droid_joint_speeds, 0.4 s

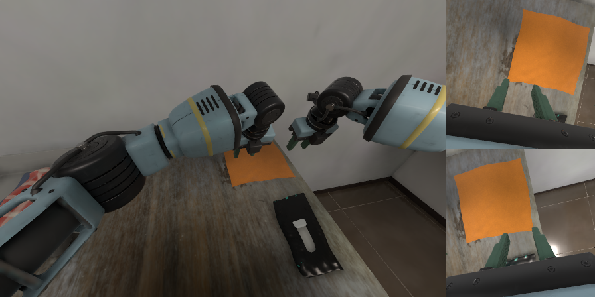R joints 127 42 -96 86 -97 72 -146, 652 -243 912, 34 7 -94, 21 -98 0, 42. L joints 115 -6 -77 63 59 -95 75, 616 -66 912, 33 7 -94, 19 -98 0, 42. Torso joints 357. Base. Head 0 40. Camera 216 0 1267, 76 0 -64, 0 -100 0

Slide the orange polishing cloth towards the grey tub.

[-0.14, -0.03, -0.02, -0.07, -0.06, -0.14, -0.09, 0.67, -0.13, 0.03, -0.05, 0.00, -0.08, 0.12, -0.04, 0.67, 0.000, 0.000, 0.000, 0.000, 0.00, 0.00]
